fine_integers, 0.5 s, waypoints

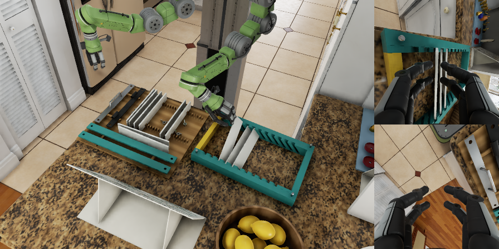R 433 -448 135, 0 0 -100, 53 85 0, 29, tips 18 -23 147, 18 23 147, -18 23 147, -18 -22 146. L 434 247 83, -14 73 -67, 6 68 73, 14, tips 18 15 147, 18 -15 147, -18 -16 147, -18 15 147. Base. Camera 1399 476 1053, -63 -28 -72, -44 90 3
43301,-44823,13517,8622,30176,15,2934,1842,-2257,14669,1842,2277,14654,-1842,2277,14654,-1842,-2239,14621,43374,24749,8303,-8,-27350,-11945,1432,1819,1526,14666,1842,-1507,14700,-1842,-1568,14709,-1842,1541,14685,0,0,0

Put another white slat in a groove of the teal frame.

43265,-44810,13534,8626,30177,20,2934,1842,-2256,14674,1842,2271,14616,-1842,2271,14616,-1842,-2270,14629,43345,26544,6534,44,-27231,-11758,1442,1818,1531,14663,1842,-1518,14696,-1842,-1579,14705,-1842,1515,14681,-2,7,1
